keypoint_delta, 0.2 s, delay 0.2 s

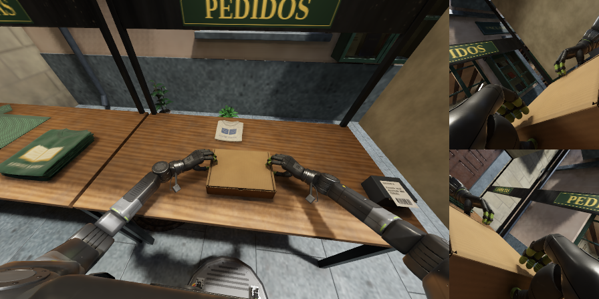R 220 570 428, -59 67 45, -53 -74 41, 39, tips 14 20 125, 21 74 126, 4 74 125, -12 74 122, -27 76 110. L -63 569 453, 66 67 34, -60 74 -31, 40, tips 13 -19 124, 21 -74 126, 4 -74 125, -12 -75 121, -27 -77 109. Base. Camera 1463, 0 72 70, 100 0 0

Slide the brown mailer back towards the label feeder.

R499501499496496502501502498t505503500i500500500m500500500r500500500l500500500 L503501498511488505494509496t509495500i500500499m500500500r500500500l500500500 B496485500
